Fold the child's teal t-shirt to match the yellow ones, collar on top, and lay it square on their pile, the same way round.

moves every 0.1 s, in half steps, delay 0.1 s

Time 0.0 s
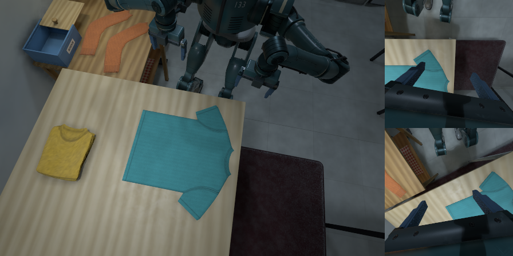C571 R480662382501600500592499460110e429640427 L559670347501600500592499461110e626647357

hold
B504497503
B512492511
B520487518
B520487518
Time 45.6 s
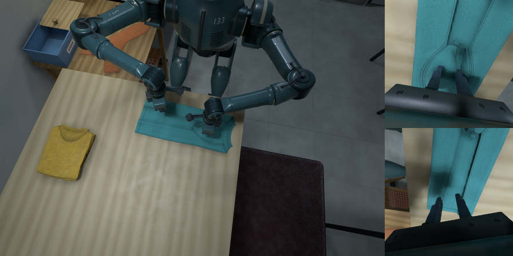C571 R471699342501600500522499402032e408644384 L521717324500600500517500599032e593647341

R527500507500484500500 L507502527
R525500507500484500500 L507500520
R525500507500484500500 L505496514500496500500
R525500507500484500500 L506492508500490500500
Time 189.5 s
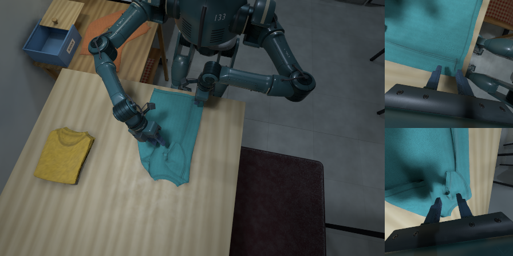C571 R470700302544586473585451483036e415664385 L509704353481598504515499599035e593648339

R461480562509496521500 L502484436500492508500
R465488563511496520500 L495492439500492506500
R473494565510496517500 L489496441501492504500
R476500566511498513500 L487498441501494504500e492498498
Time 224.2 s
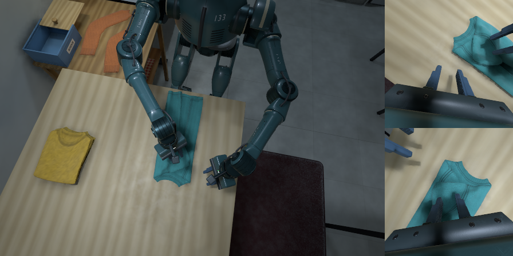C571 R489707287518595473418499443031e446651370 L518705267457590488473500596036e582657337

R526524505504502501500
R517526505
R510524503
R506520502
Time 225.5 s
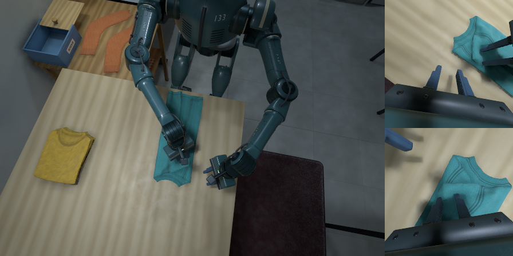C571 R494716288517595475417500444031e452655368 L518705267457590488473500596036e582657337

R502508499
R501508498
R501508498
R501506498
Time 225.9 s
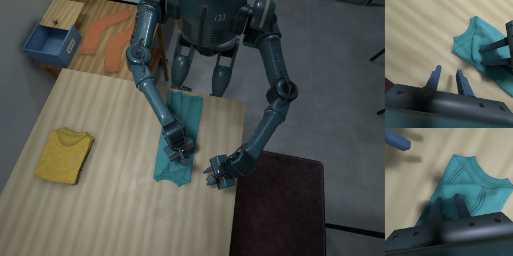C571 R494717288517595475417500444031e453656368 L518705267457590488473500596036e582657337

R502506499
R502506499
hold
R500502500
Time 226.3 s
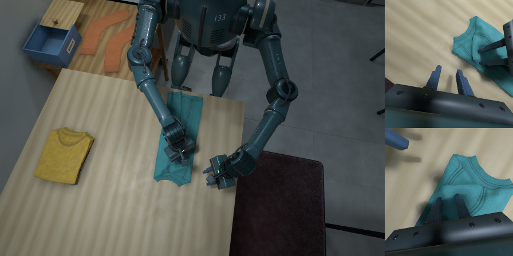C571 R495718288517595475417500444030e453656368 L518705267457590488473500596036e582657337

hold
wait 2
R500502500502500501490
R500504500502500501490
R502506499500500500490
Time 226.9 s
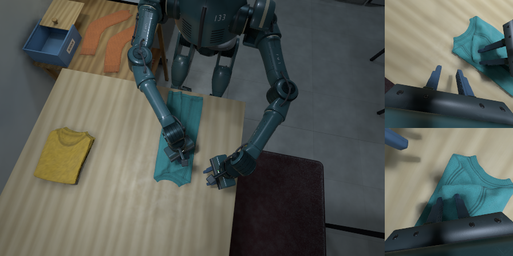C571 R495718288516595475417500444024e454657368 L518705267457590488473500596036e582657337

R501504498500500500490
R499506498500500500491
R498506499500500500494
R498506499499500502495
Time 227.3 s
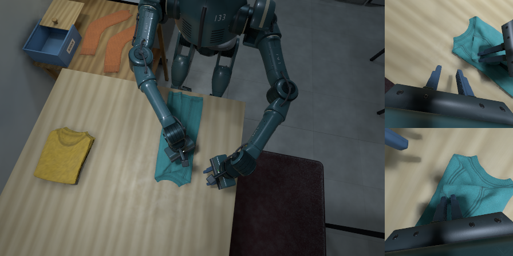C571 R495718288517595475417500444007e455657368 L518705267457590488473500596036e582657337

hold
hold
hold
R498506499500500500490
R499508498
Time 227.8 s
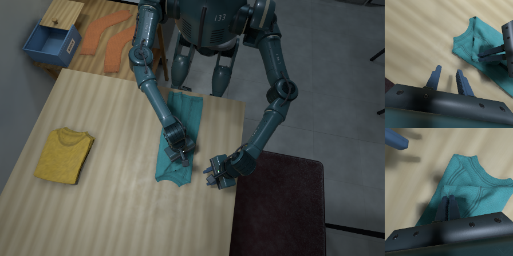C571 R495718288516595475417499444005e455657368 L518705267457590488473500596036e582657337

hold
R498506499
hold
hold
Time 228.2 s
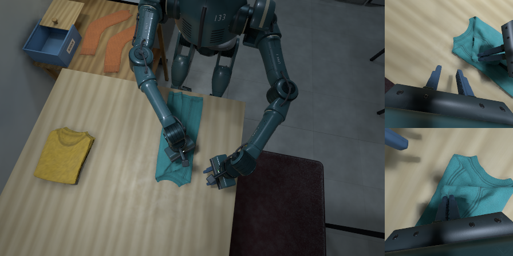C571 R495718288516595475417499444004e455657368 L518705267457590488473500596036e582657337

R498508499
hold
hold
hold
hold
hold
R498506499
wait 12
R498498499
R496496499
R490486497
R486474496
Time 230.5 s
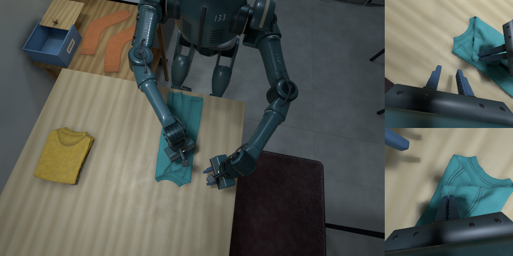C571 R495718288516595475417499444004e454657368 L518705267457590488473500596036e582657337

R484466498498502499500
R484470500498504499500
R478470498499504498500
R475472500499504498500
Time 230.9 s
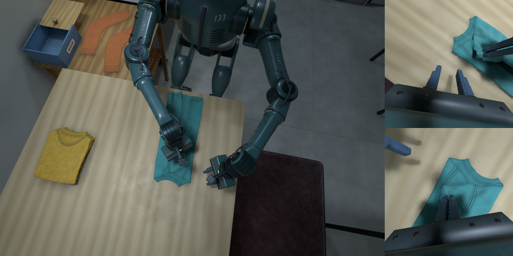C571 R491711287516595474416499445004e450652369 L518705267457590488473500596036e582657337

R473474501497504497500
R475476502496504499500
R479482501498504499500
R487488501
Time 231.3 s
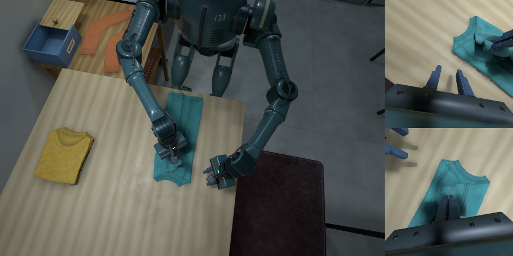C571 R486706287517594471415499448004e445650370 L518705267457590488473500596036e582657337

R492494500
hold
hold
hold
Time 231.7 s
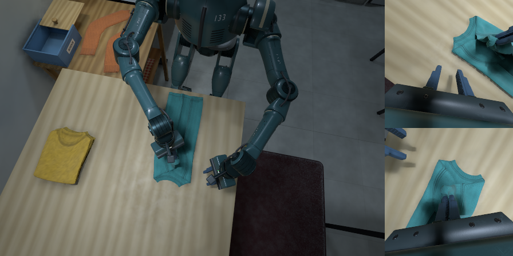C571 R484705287516594471414499448004e443649370 L518705267457590488473500596036e582657337

R498498499
R496494501
R489486501500502500500
R485480502
R477474500
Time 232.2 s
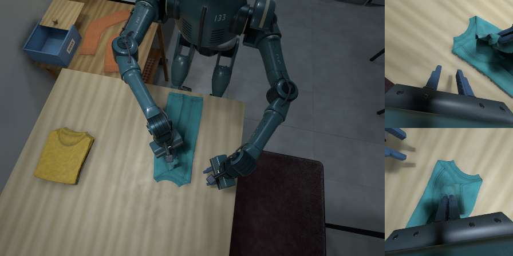C571 R482702287516594471414499449004e442648371 L518705267457590488473500596036e582657337

R473472501502502501500
R468472502
R468476504502502501500
R464482503
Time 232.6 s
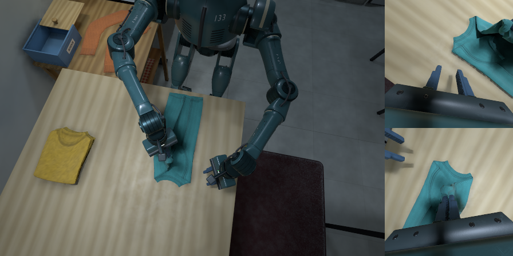C571 R477697288515595472413499450004e440645372 L518705267457590488473500596036e582657337

R464484503502502501500
R460486504504502501500
R460488504504502501500
R458492503503502503500
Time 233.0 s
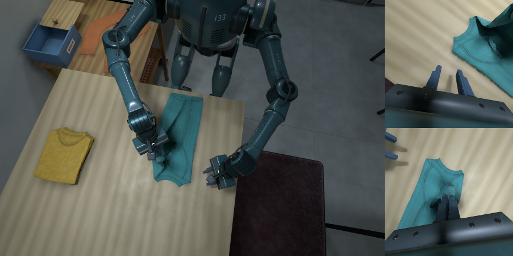C571 R469694289515595473413500451004e436644373 L518705267457590488473500596036e582657337

R456494503503502503500
R460502504
R464510505502500501500
R470516505504500501500
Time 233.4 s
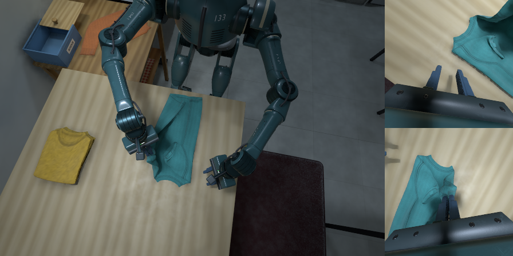C571 R461693289513596475412500452004e433643374 L518705267457590488473500596036e582657337

R477516502
R485514502
R489510501
hold
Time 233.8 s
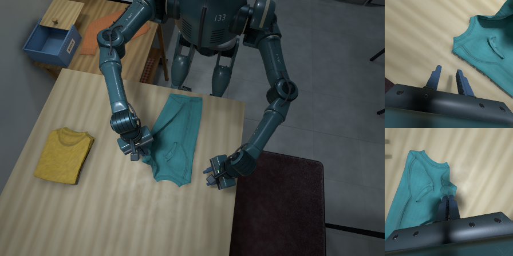C571 R456696290513596476412500452004e431645375 L518705267457590488473500596036e582657337

hold
hold
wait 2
L501500504500502500495
L500498508
